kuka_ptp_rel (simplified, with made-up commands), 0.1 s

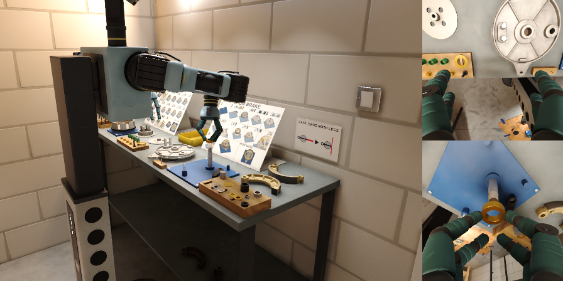R joints 78 14 -91 88 87 -101 120, 399 -37 154, -22 -22 -95, 70 -71 0, 28, tips 19 -21 131, 19 23 131, -19 14 129, -19 -13 129. L joints 86 100 -93 141 -95 85 -49, 301 334 201, 0 0 -100, 0 -100 0, 112, tips 19 66 131, 19 -66 131, -19 -66 131, -19 66 131. Torso joints 813. Base. Camera -319 -1090 527, 55 79 -29, 82 -57 0

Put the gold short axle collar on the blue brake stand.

R: PTP_REL {A1 -0.12, A2 0.04, A3 -0.08, A4 -0.11, A5 -0.14, A6 0.13, A7 -0.15}
R: GRIP(12.8)
R: SET_thumb({thumb_x 0.0, thumb_y 1.2, thumb_z -0.3})
R: SET_index({index_x 0.0, index_y -1.3, index_z -0.1})
R: SET_middle({middle_x 0.0, middle_y -1.5, middle_z 0.2})
R: SET_ring({ring_x 0.0, ring_y 1.5, ring_z 0.2})
